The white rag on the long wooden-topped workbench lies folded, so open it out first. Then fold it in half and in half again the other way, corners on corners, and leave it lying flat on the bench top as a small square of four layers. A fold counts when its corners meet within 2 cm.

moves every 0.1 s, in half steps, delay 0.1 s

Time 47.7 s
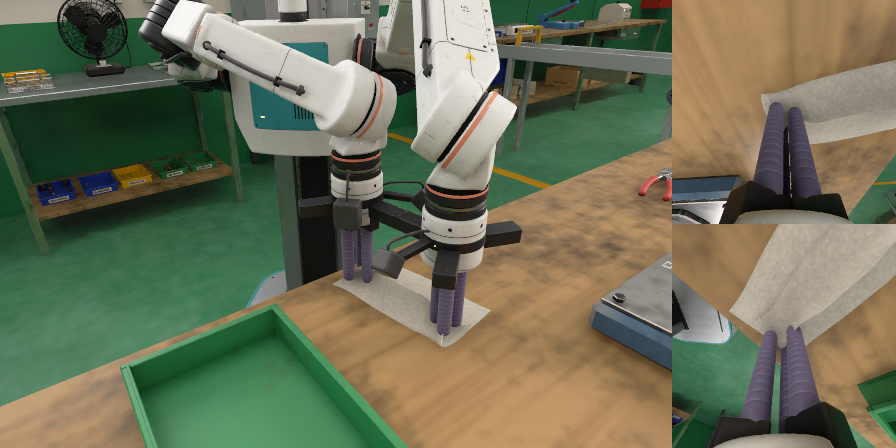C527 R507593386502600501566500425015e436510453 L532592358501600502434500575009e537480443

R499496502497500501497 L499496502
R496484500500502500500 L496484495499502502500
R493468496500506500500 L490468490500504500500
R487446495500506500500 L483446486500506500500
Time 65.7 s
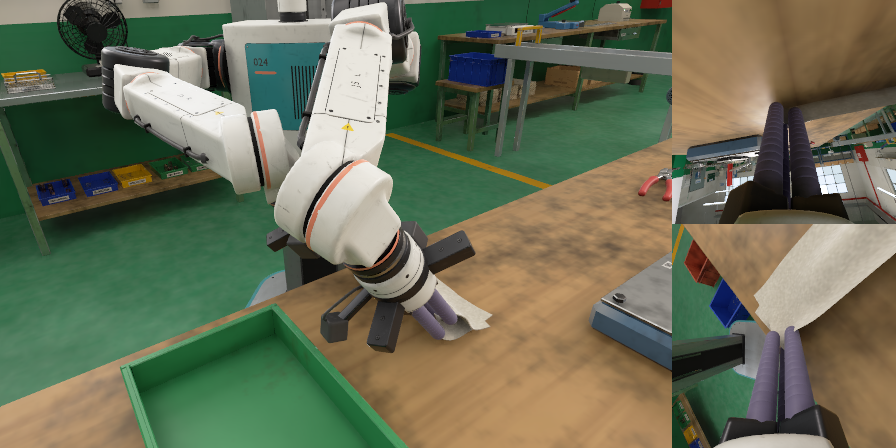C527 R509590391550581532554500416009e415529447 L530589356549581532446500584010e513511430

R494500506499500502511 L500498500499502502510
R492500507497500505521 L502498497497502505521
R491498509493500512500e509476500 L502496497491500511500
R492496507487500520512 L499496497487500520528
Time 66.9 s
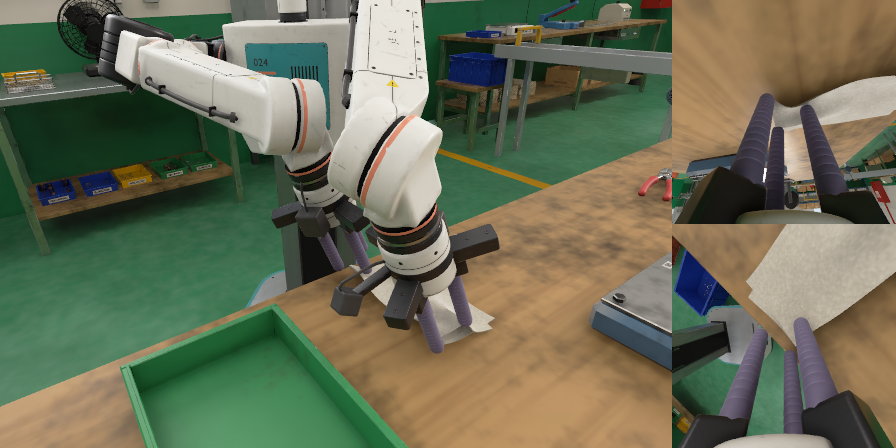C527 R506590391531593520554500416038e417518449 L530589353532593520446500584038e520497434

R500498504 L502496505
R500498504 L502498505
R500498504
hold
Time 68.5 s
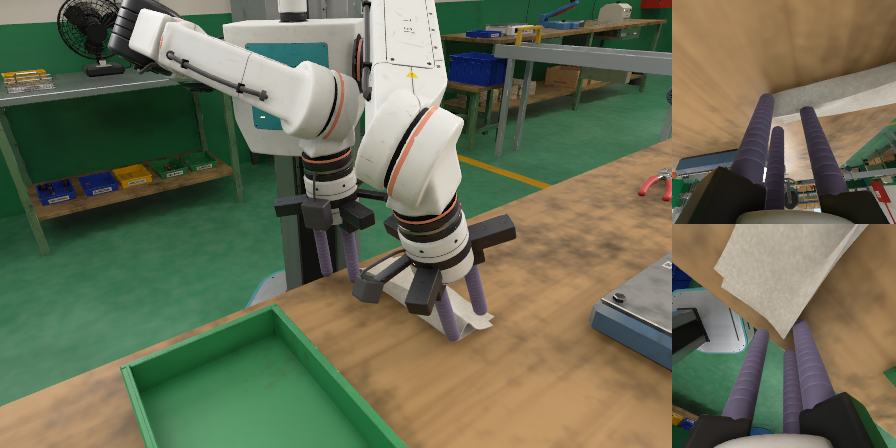C527 R501592388508600505553500415035e423512451 L536589358532593520446500584038e522492436

R469500485490500513500 L526500519
R472496484497500505500 L524498518499500502500
R475488488 L519492515494500510500
R484476496500500500510 L516482513488500518507
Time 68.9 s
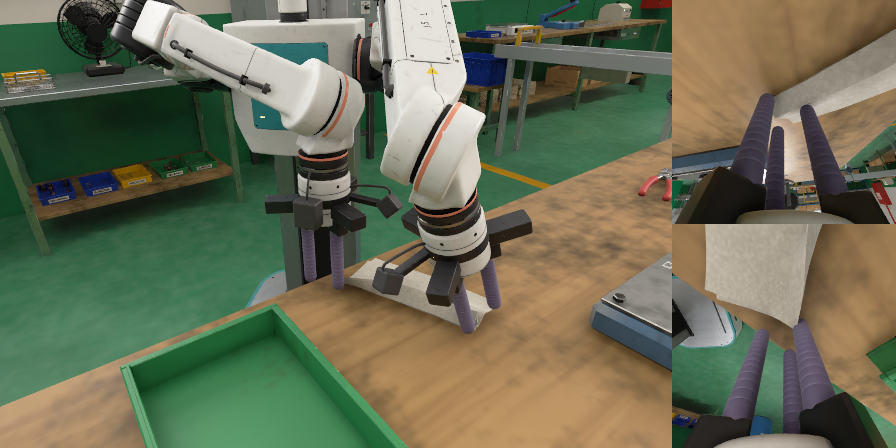C527 R495592384500600500554500416035e425509452 L542589362530593520446500584038e525488438

R495460504 L508470507484500525500
R505454512 L499464502483500527500
R506468510 L497474501488500518500
L497490501
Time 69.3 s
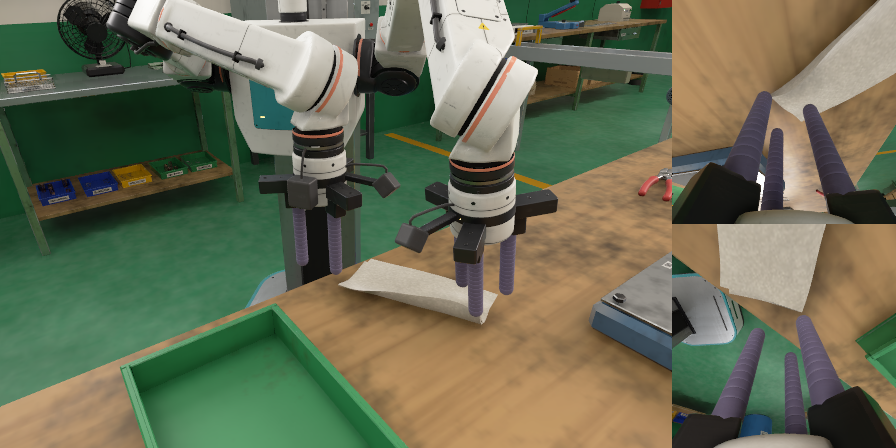C527 R494584385500600500554500416045e424505453 L544584362513599508446500584045e536477445

hold
hold
R498498503
hold
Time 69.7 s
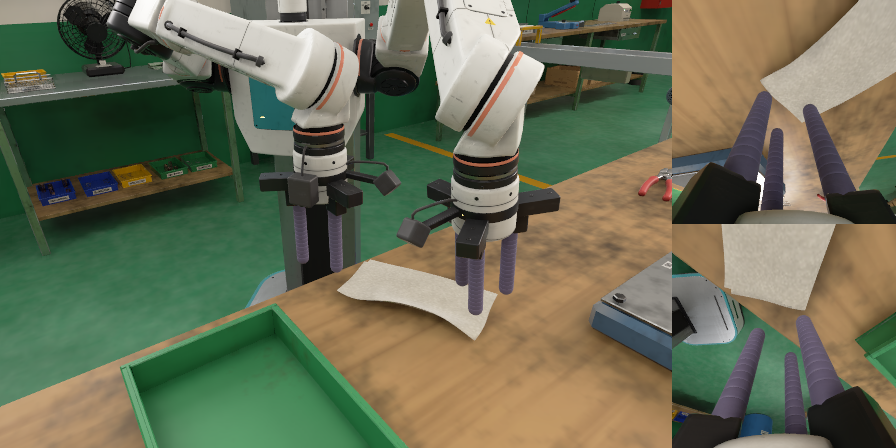C527 R494584385500600500554500416045e424505453 L543584362512599507446500584045e537476446

hold
hold
hold
hold
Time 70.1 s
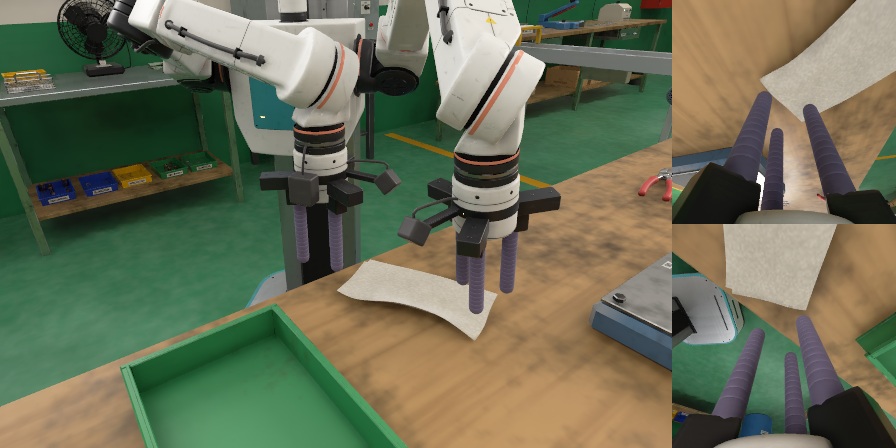C527 R495584385500600500554500416045e424505453 L543584362512599507446500584045e537476446

hold
R497496501 L496496500
hold
hold
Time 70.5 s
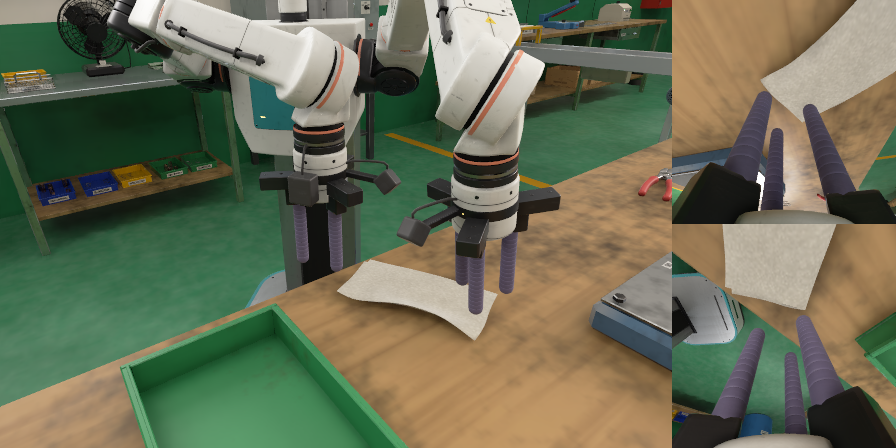C527 R494584385500600500554500416045e424505453 L543583362512599507446500584045e537476446

hold
R477486517500500500503 L488496505499484502504
R453472531500500500506 L478492506496468503507
R431462537 L468490508495462502500
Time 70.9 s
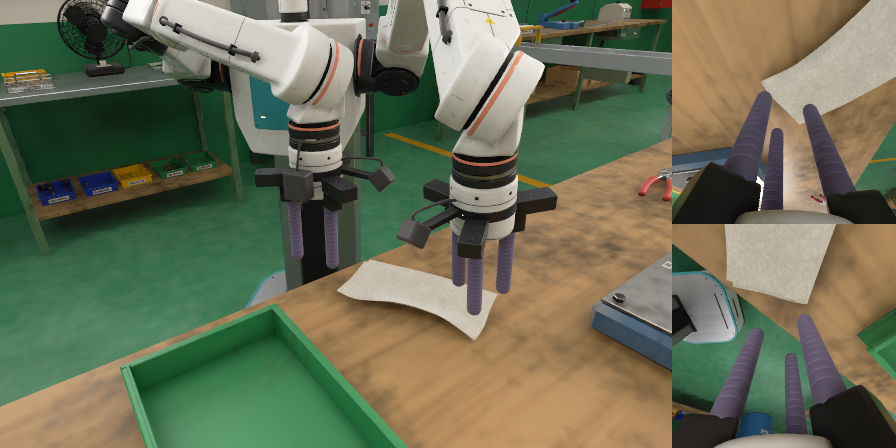C527 R491582386500600500554500416051e422503453 L542584362510599508439500580045e537476446

R423462540500500500503 L464490507495462502507
R416464536 L466492508495464502500
R413468529502500501503 L466494508496464503504
R410472523 L464496507495462504500
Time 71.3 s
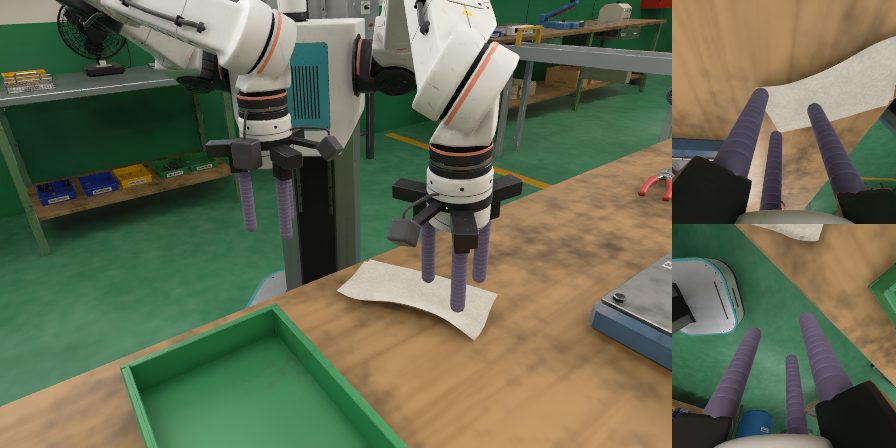C527 R474574394500600499554499416057e403494458 L534582363507600506419502559059e531474448

R407476519502500501504 L465498506494462503503
R404476516 L465498506495464502500
R405478514502500501503 L464500507496464503504
R406480509 L464500507495464504500
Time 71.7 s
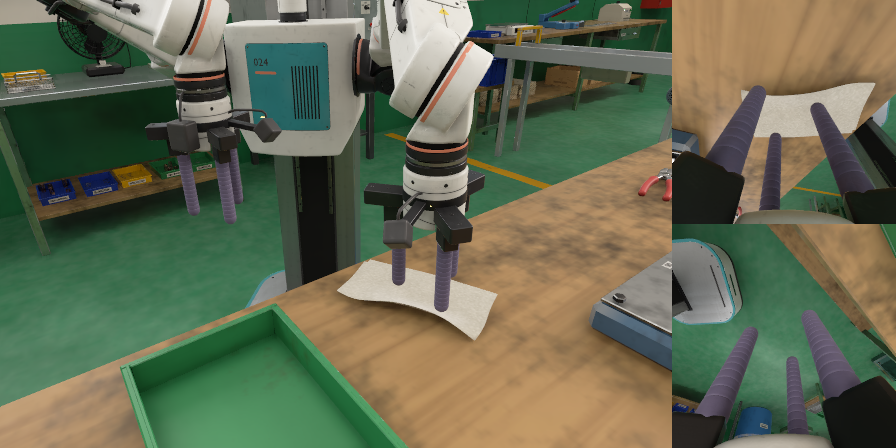C527 R454569397500600499554499416064e387490465 L526582364504600504406502534066e526473449

R406482505502500501503e449492534 L467502507494464503503
R406484501e453494531 L474502506495462502500
R408488497500500500503e458500527 L481502505496466503500
R422492493 L489500503499480502500
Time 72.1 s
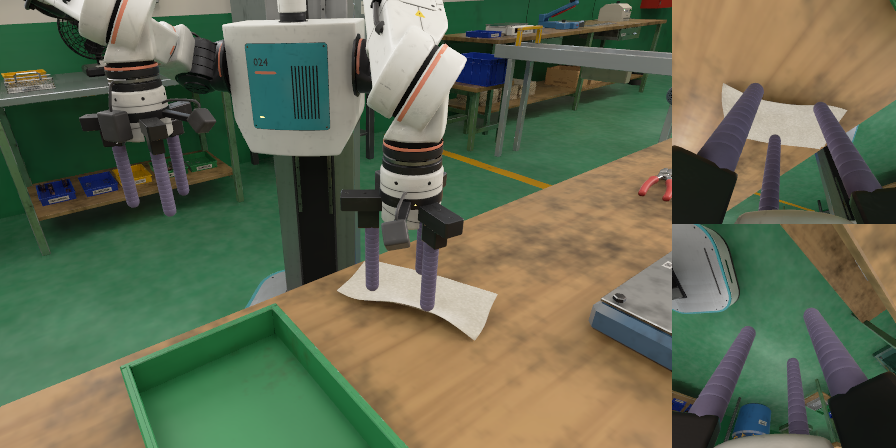C527 R433566397500600500554499416070e374488473 L520583365501600501400501505070e520472451

R441496495
R470496497 L502498501
R490498501 L503498502499500502500
hold
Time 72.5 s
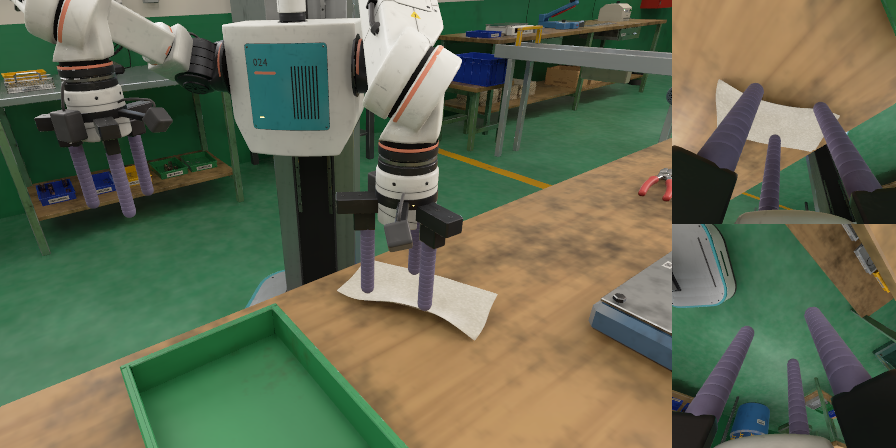C527 R423565396501600500554499416070e367488477 L519583365500600501400500500070e518472452

L501498503
hold
hold
R502498501
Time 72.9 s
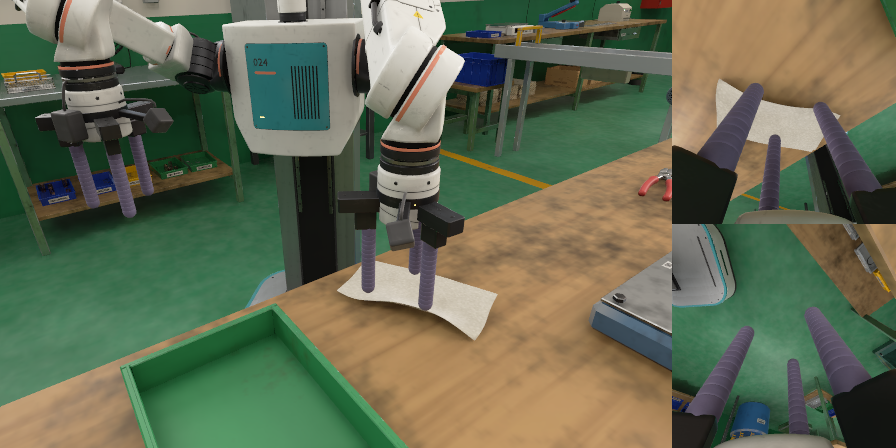C527 R423565396500600500554500416070e367488477 L519583365500600500400500500070e519472452

R503498499 L502500501
hold
hold
hold
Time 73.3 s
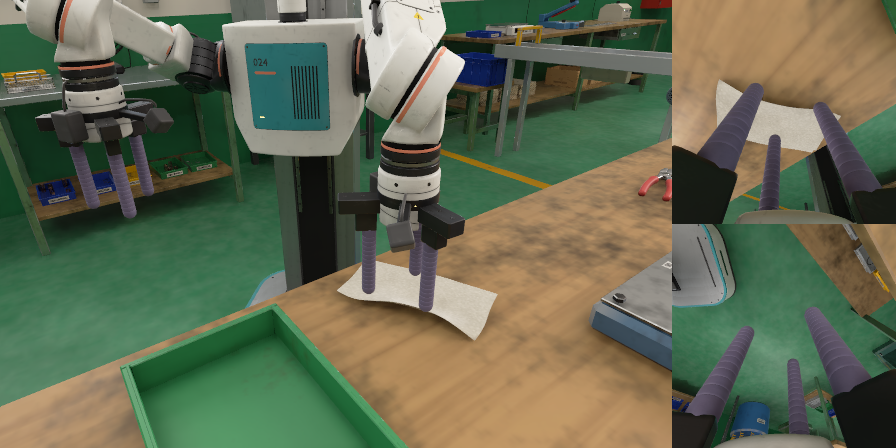C527 R423565395500600500554500416070e368488477 L519583365500600500400500500070e519472452

L501512503
R501498503 L501528503
L501532503
L501524503
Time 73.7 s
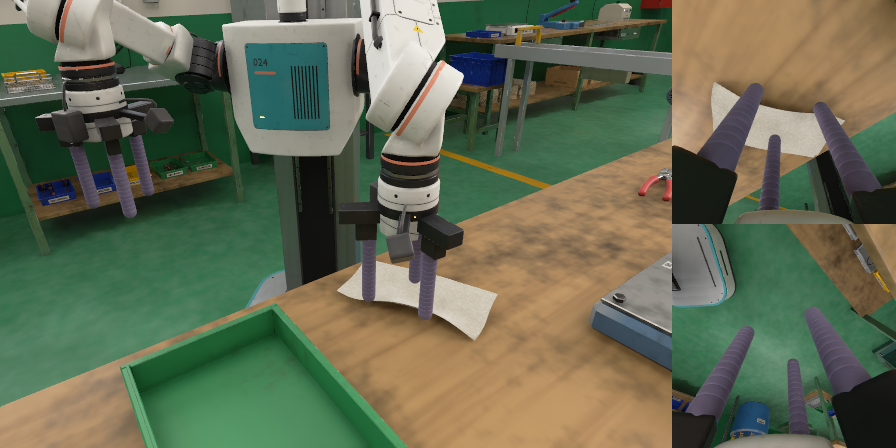C527 R423565395500600500554500416070e368488477 L519587365500600500400500500070e519473450

L501518503
L499514502
L499508502
L501504503
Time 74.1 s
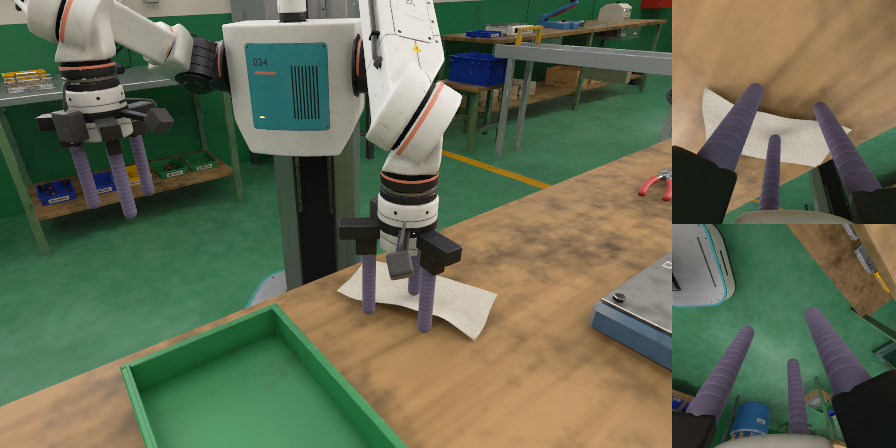C527 R423565395500600500554500416070e368488477 L519592365500600500400500500070e518475449

L501502503
hold
hold
hold
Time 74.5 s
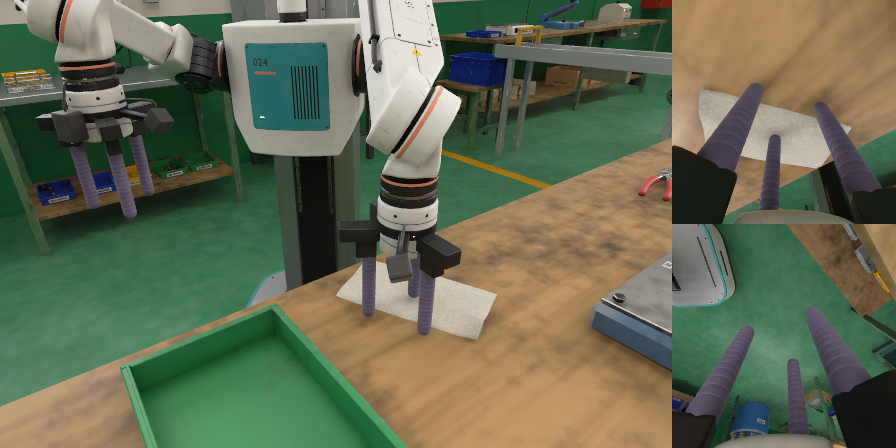C527 R423565395500600500554500416070e368488477 L519592365500600500400500500070e518475448

hold
L501500503
L501502503500500500492
L502502505
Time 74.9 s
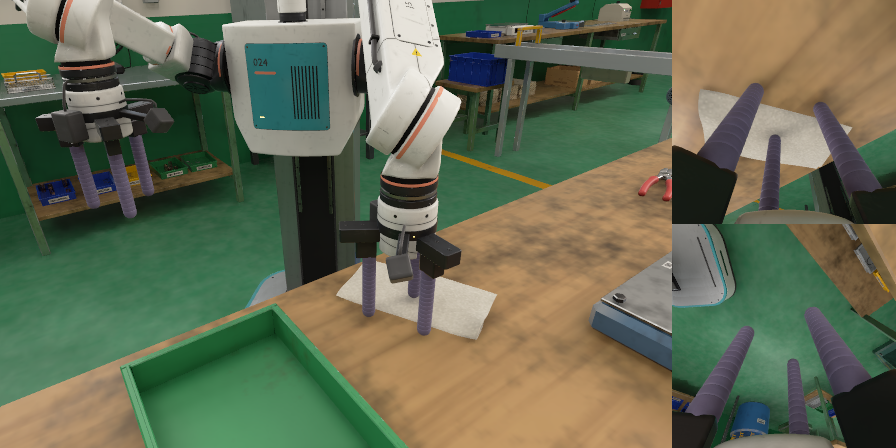C527 R423565395500600500554500416070e368488477 L519593365500600500400500500069e518475448

L503502506500500500490
L503502506500500500490
L503502506500500500490
L503502506500500500490
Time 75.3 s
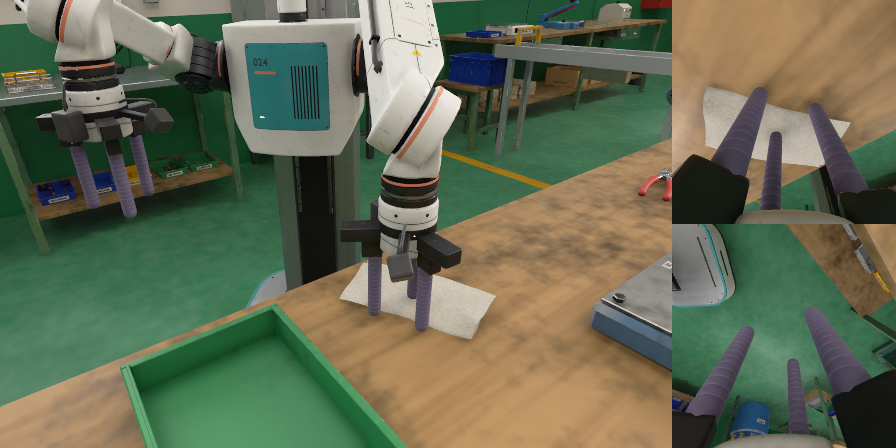C527 R423565396500600500554500416070e368488477 L520593366500600500400500500053e518475449

L502500508500500500490
L502500508500500500490
L503502506500500500490
L503500506500500500490
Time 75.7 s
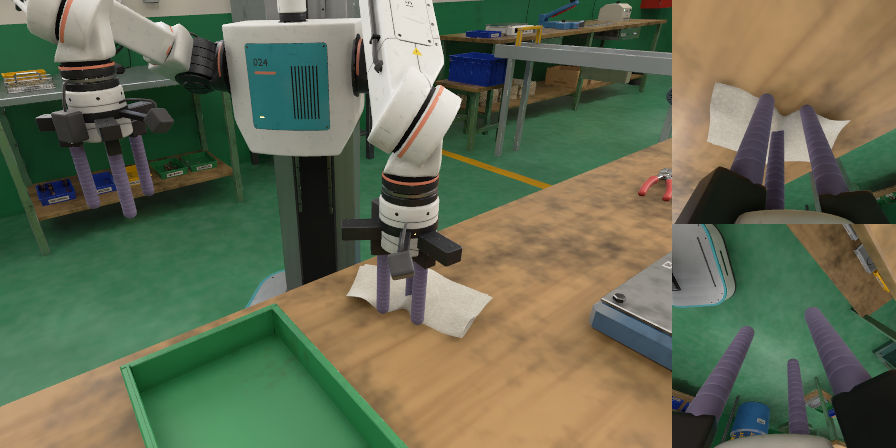C527 R423565395500600500554500416070e368488477 L520593367500600500400500500033e518475449

L503500506500500500490
L505500507500500500490
L505500507500500500490
L503500506500500500491
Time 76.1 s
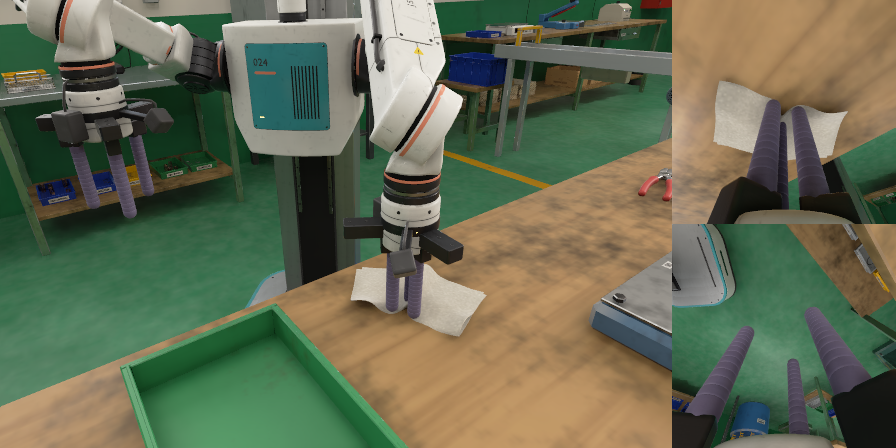C527 R423565395500600500554500416070e368488477 L521593368500600500400500500013e519474450

L503500506500500500496
L502498505
L501496503
hold
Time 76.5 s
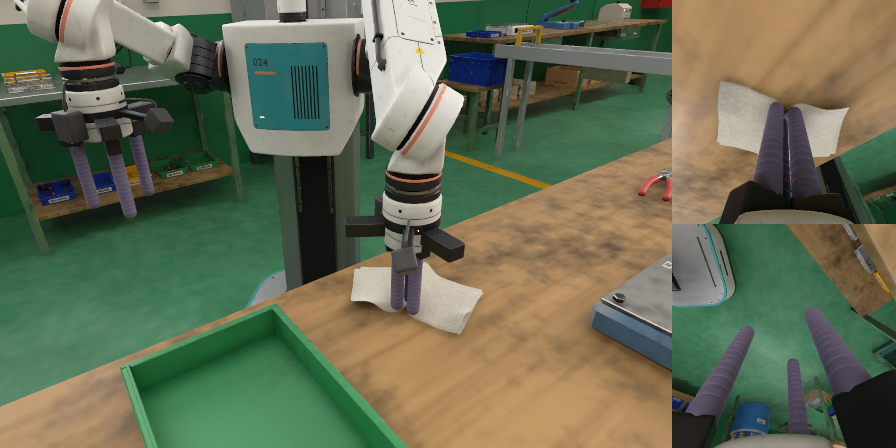C527 R423565395500600500554500416070e368488477 L521593368500600500400500500009e519473450

hold
hold
L499498502499500502507
L498500499499500502517
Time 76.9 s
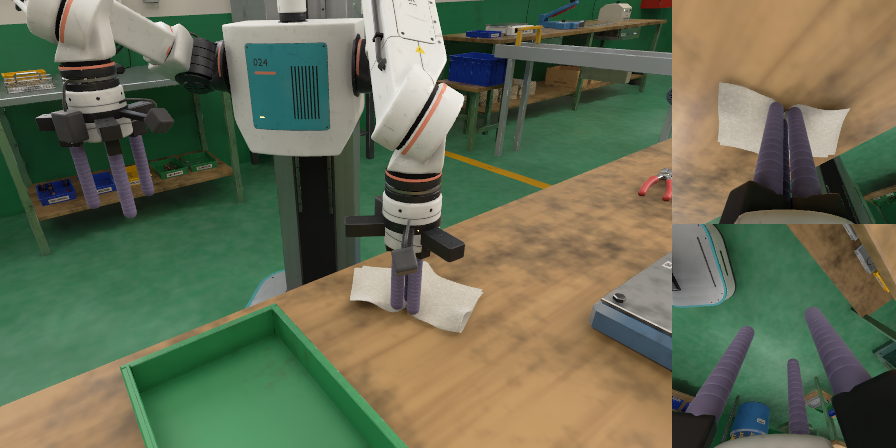C527 R423565395500600500554500416070e368488477 L521593368500600500400500500009e519473450

L497500496
L497498496500500500526
L497498498
L498500499
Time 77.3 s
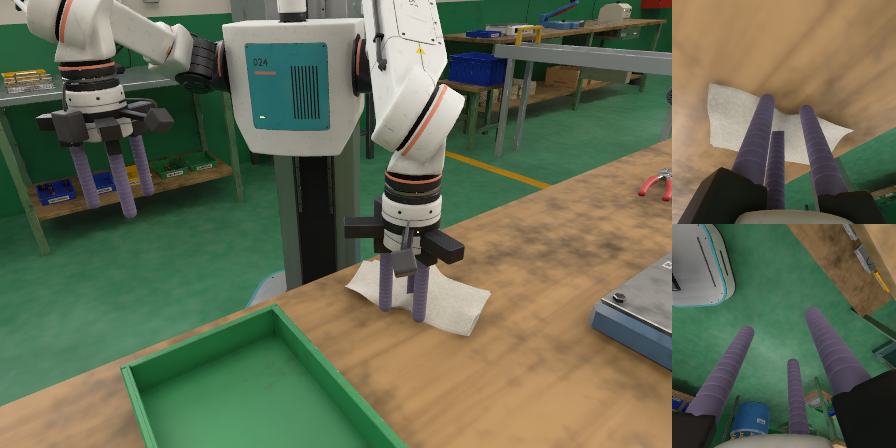C527 R423565395500600500554500416070e368488477 L521593367500600500400500500036e519474450

L498498499
L500496500e490508494
Le490508494
hold
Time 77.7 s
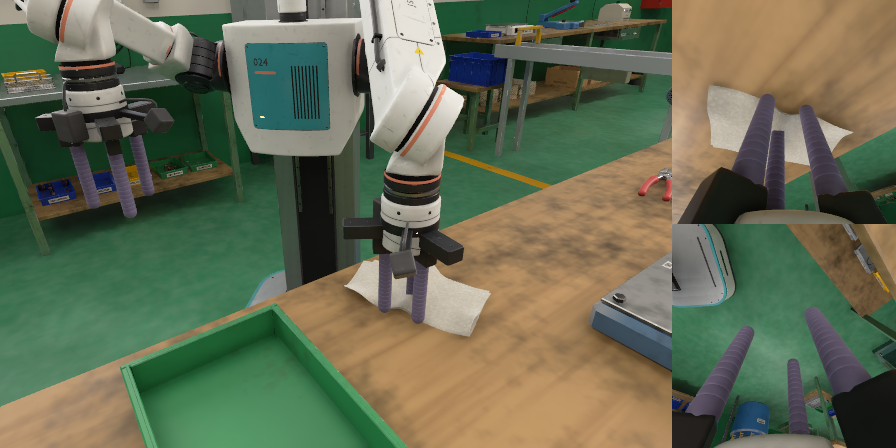C527 R423565395500600500554500416070e368488477 L521593367500600500400500500036e518474449

hold
hold
R526504510499506493494
R552510517497512485487
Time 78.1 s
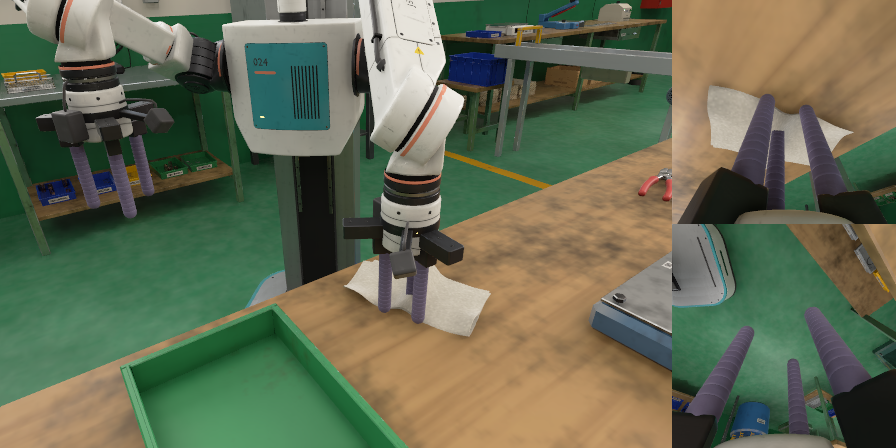C527 R424565396501600500553499415070e368488477 L520592367500600500400500500036e518474449

R574516523495514484500
R588518526496512482494
R597520524496512482500
R597522519496514482493
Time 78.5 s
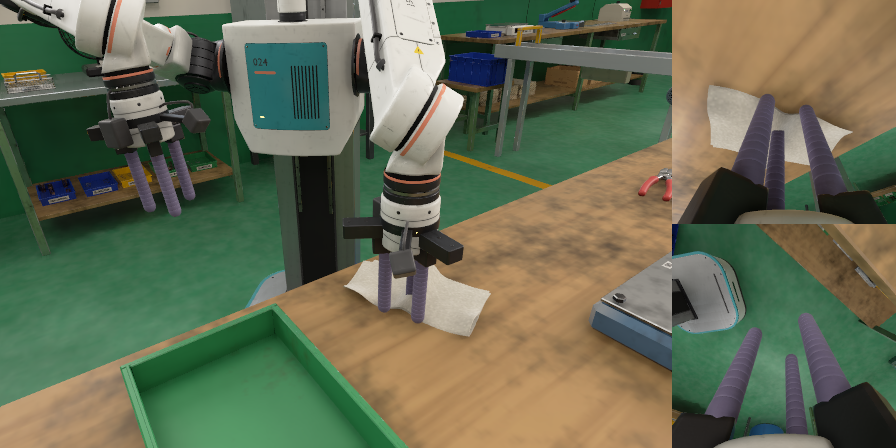C527 R441569401513599497544491411052e366492475 L520592367500600500400500500036e518474449

R597522515496514482500
R597522510495514481494
R597524506495514481500
R597524503496512479494
